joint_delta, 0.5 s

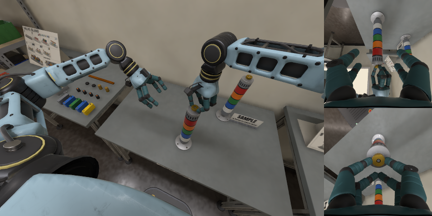R joints 111 8 -105 81 112 -82 11, 469 26 340, 0 -1 -100, 54 84 0, 21, tips 19 -18 130, 19 20 131, -19 6 126, -19 -6 127. L joints 62 73 -59 108 121 -71 -150, 449 200 336, 3 -70 -72, 100 4 0, 80, tips 19 48 131, 19 -48 131, -19 -48 131, -19 48 131. Torso joints 754. Base. Camera 123 33 708, 57 26 -78, 41 -91 0

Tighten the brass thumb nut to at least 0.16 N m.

R517511485525515511751485t500511496i500480492m500495498r500505498 L500500500500500500500501i500500500m500500500r500500500 B500500500
